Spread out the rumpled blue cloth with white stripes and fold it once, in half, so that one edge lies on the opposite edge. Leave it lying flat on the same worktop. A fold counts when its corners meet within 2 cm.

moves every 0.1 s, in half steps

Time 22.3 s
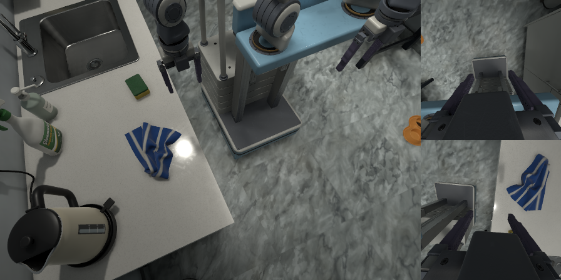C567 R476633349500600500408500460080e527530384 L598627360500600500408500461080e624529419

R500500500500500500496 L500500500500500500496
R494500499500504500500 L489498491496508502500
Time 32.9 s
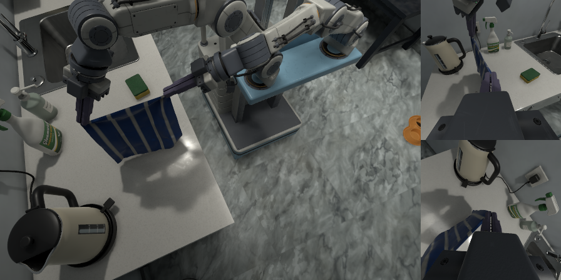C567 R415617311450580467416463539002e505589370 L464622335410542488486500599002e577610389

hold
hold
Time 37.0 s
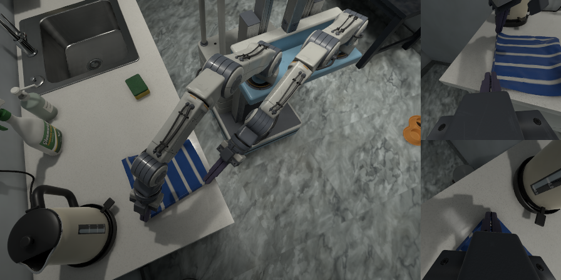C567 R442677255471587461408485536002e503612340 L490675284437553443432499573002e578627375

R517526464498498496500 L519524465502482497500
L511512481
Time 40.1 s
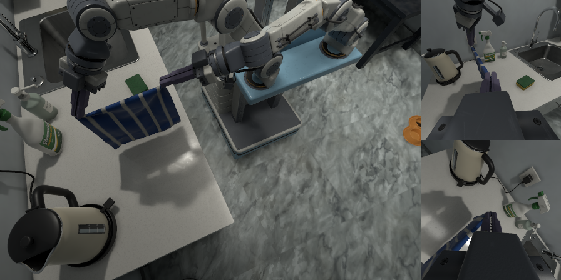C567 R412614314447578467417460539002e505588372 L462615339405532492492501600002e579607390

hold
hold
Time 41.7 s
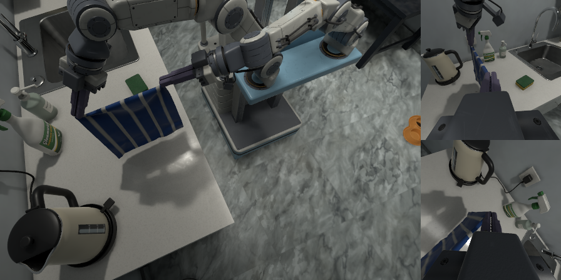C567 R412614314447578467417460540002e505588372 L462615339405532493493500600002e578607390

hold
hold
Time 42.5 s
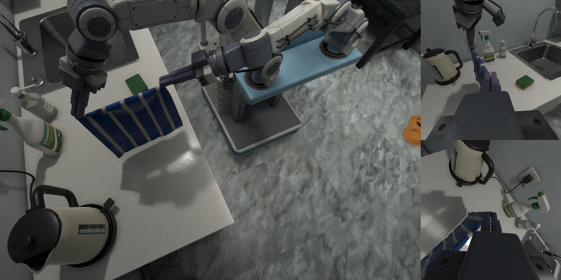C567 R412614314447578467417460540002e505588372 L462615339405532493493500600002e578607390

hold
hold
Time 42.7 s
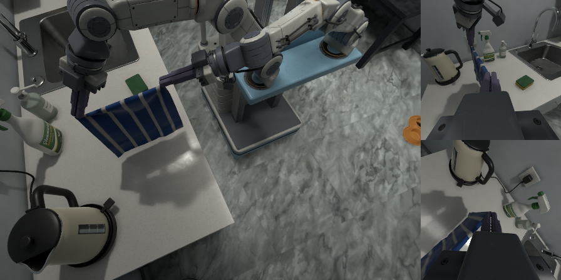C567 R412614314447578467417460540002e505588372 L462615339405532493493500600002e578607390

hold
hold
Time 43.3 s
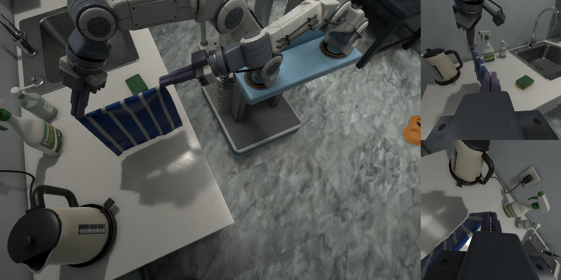C567 R412614314447578467417460540002e505588372 L462615339405532493493500600002e578607390

hold
hold
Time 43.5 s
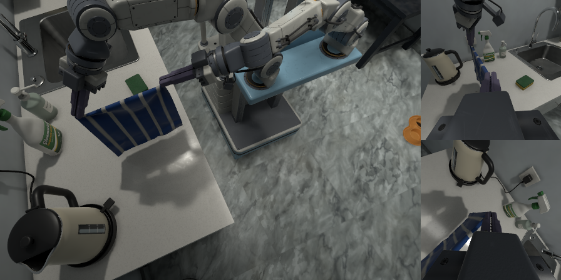C567 R412614314447578467417460540002e505588372 L462615339405532493493500600002e578607390

hold
hold
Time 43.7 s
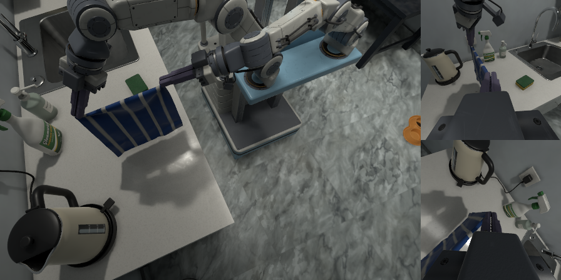C567 R412614314447578467417460540002e505588372 L462615339405532493493500600002e578607390

hold
hold
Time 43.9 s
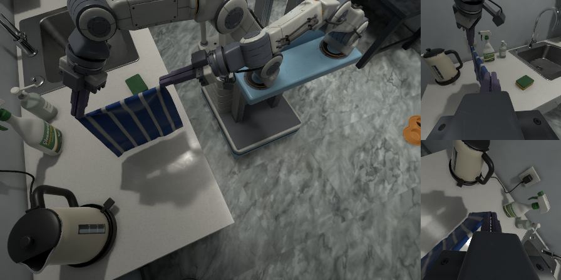C567 R412614314447578467417460540002e505588372 L462615339405532493493500600002e578607390

hold
R502502497 L504502498
R510514480499500497500 L511512481501492498500
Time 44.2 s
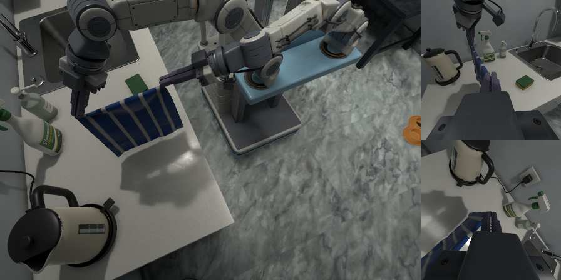C567 R412614314447578467417460540002e505588372 L462615339405532493493500600002e578607390

R519530460499498495500 L522526460502486497500
R530550439498498492500 L532540440503480495500
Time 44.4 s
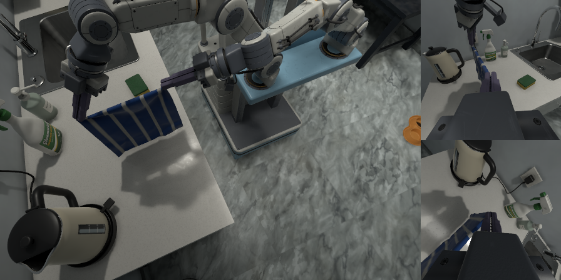C567 R414615312448579467417461539002e505589371 L464617337406532490489500599002e579606390

R538562427498498492500 L538554427502476492500
R541572422498498492500 L541564422502476492500
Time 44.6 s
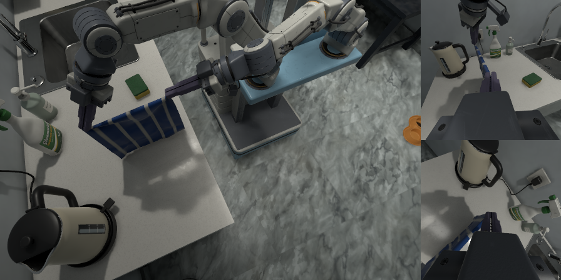C567 R416620306450580466415464539002e506589369 L466621331407534485483499599002e580606389

R538576422498498492500 L541570422502476492500
R537582424498498492500 L539578425504476493500
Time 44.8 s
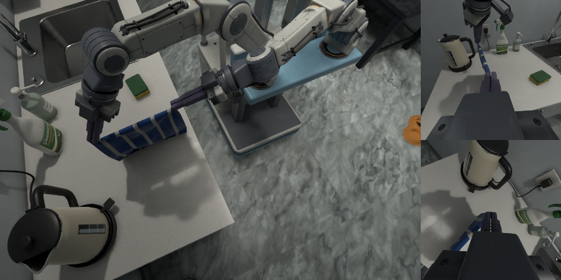C567 R420626300452581465414466539002e507590366 L470626325409536479477499597002e581606388

R537584424498498492500 L538582427504474493500
R539584425498498492500 L536584429504474493500
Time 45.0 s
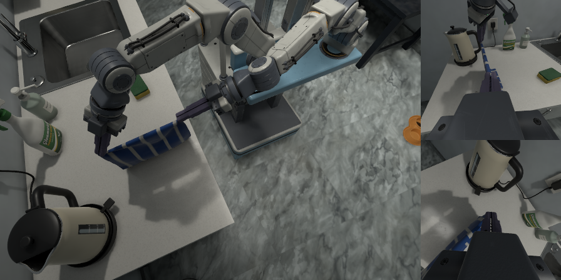C567 R422633294454582465413468539002e507591364 L473633319411538473470498595002e582607387

R536584426498498492500 L536586429502476492500
R536584426498498492500 L536586429502476492500
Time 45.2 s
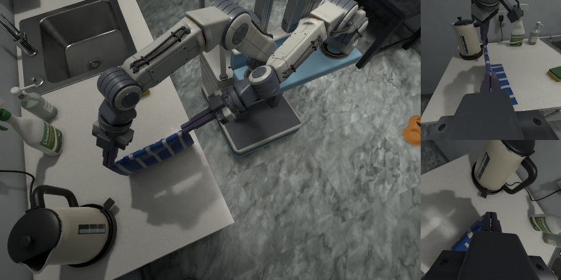C567 R425640288456583464413470538002e507592361 L475640313414540467464498593002e582608385

R536584426495498492500 L535584430502476492500
R538584427496498491500 L535586430504474493500
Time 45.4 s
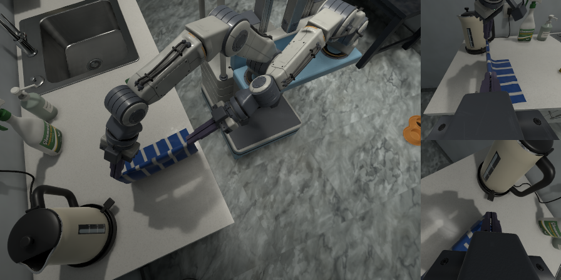C567 R428647281458583463412473538002e506594357 L478647307417542462458498591002e582610383

R538584427496496491500 L535584430504474493500
R536586426498496492500 L536584429504474493500
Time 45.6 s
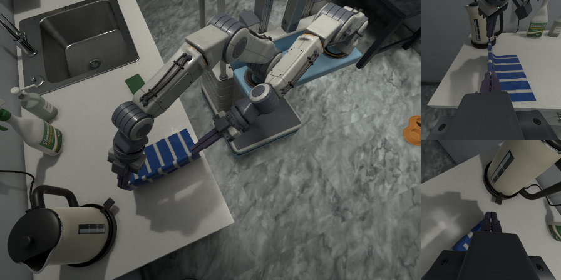C567 R431654275461584462411475538002e506597354 L481653301421544457451498587002e581613381

R536584426498498492500 L536582429502476492500
R537582424498498492500 L538580430501476494500
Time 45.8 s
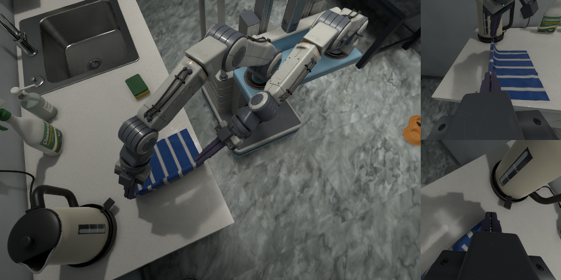C567 R434660269463585462410478537002e505600350 L484660296425546452445498584002e580617379

R537582424498498492500 L538578427501476494500
R537576424495498492500 L538572430504476493500
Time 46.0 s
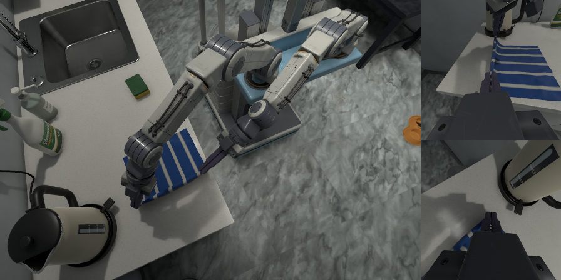C567 R437667263466585461409480537002e504605345 L487667290429548448440499580002e580621377

R536570429495498492500 L534564432504476493500
R530558439496498491500 L530552443504474493500
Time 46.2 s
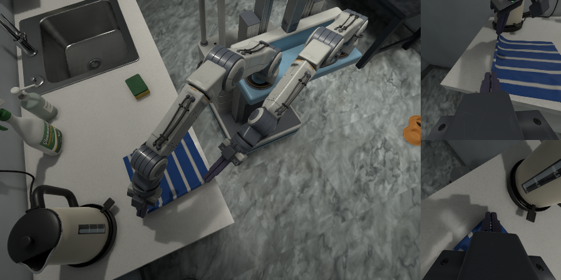C567 R440673257468586460409482536002e504609341 L490672284434550444435499576002e579626374

R526546450498498492500 L524540454501476494500
R515528467499498495500 L516524470500482496500
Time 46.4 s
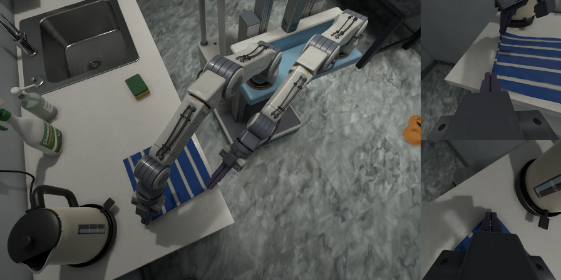C567 R442677253470586459408485536002e504613338 L492676280439551440430499571002e578630373

R508514484 L509512485
hold
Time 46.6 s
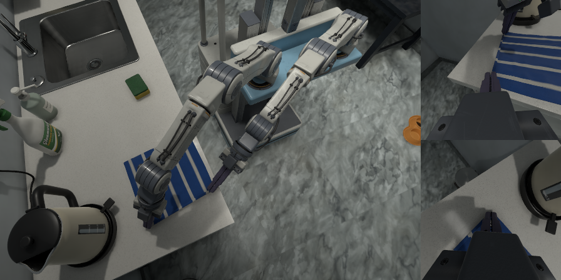C567 R443679251471587459408486536002e503615337 L493677278441552438427500569002e577632372

hold
hold
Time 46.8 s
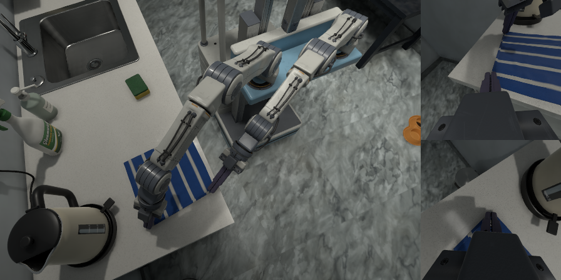C567 R443679251471587459408486536002e503615337 L493678278442552437427500568002e577633372

hold
R492482516504500498500 L495484516504506498500
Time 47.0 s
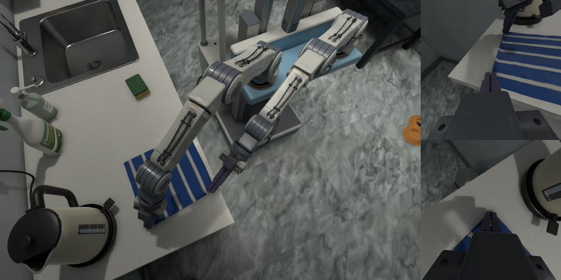C567 R443679251471587459408486535002e503615337 L493678278442552438427500568002e577633372

R485462533507500497500 L487466532505512496500
R475438553509504496500 L478444552506518494500
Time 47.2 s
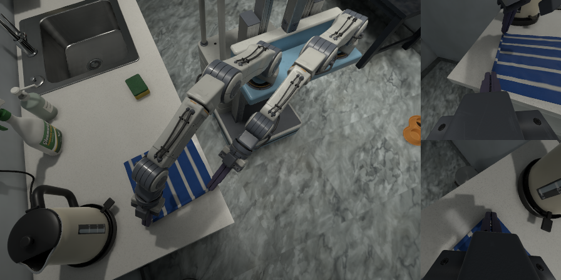C567 R442676254472588461407486535002e503615338 L492675281440554440429500571002e578631373

R468424567508506498500 L474432566507522492500
R465416577508506498500 L469422575507524492500
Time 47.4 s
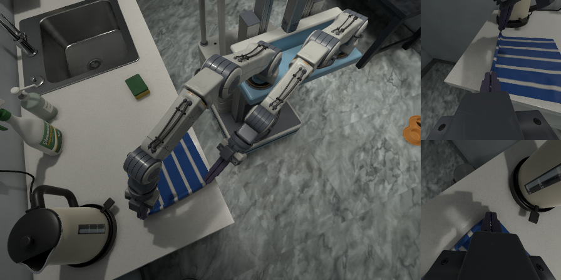C567 R440670259472589463408486537002e502613340 L489669286438556445434500575002e578627375

R463410580507504500500 L469418577507524492500
R464414579508502502500 L468420576506524494500
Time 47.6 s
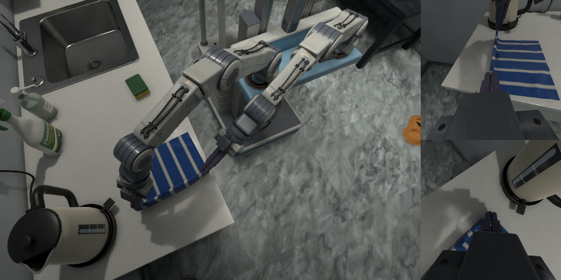C567 R437663266472590465408486537002e502609343 L487663292435558450439500579002e578623377

R465420577507500504500 L470426573505524496500
R465436572 L469440570502524497500
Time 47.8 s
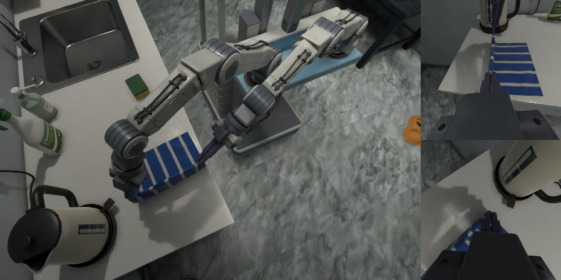C567 R434656272471590467408484537002e501606347 L484657298433559455444500583002e578620379

R465458570505500503500 L471460567502524497500
R464496571510500499500 L468496567503524495500
